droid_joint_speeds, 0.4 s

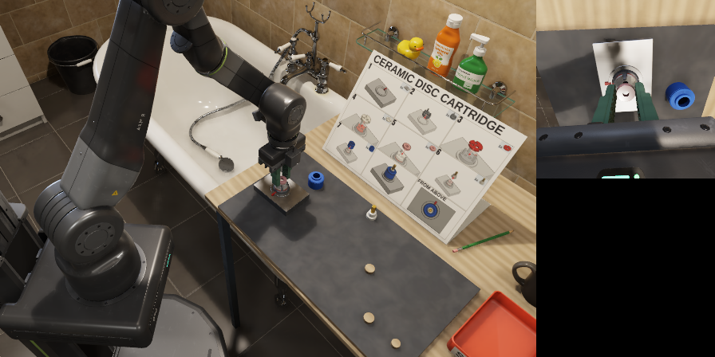R joints -47 42 97 0 41 -91, 414 282 76, 0 0 -100, 67 74 0, 24. Torso joints 491. Base. Camera 428 -449 903, -4 66 -75, 100 7 0

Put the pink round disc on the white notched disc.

[0.00, 0.01, 0.01, 0.00, -0.02, 0.00, 0.81, 0.000, 0.000, 0.000, 0.000]
